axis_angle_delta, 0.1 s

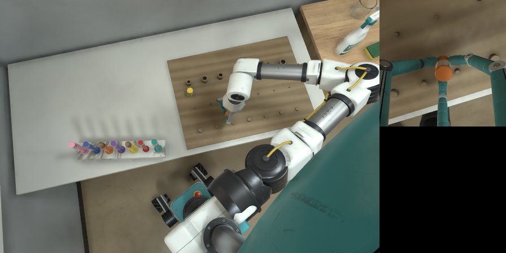R 276 -356 49, 0 0 -100, -97 -22 0, 19, tips 0 -16 199, 14 8 199, -13 7 199. Base. Camera 91 1 1212, 20 -16 -97, -62 -79 0

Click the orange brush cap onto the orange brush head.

position: 0.0 0.2 2.4; rotation: -0.27 0.87 -0.41 0.1; gripper: 0.4; thumb: 0.0 1.0 -0.3; index: -1.4 -0.8 -0.6; middle: 1.3 -0.7 -0.5
base: 0.0 0.0 0.0
